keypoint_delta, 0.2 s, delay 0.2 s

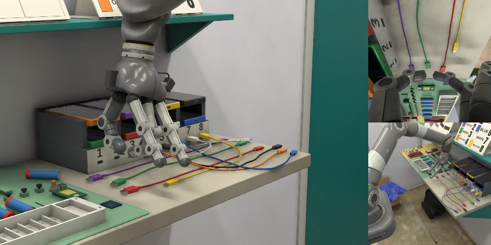R -109 295 1064, -13 98 -15, 71 -1 -70, 14, tips 0 -20 158, 30 122 159, 0 18 160, -30 122 159. Camera 352, 0 22 98, 100 1 0

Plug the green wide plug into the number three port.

R496538503497501503504501498t500499500i500504496m500501500r500503497
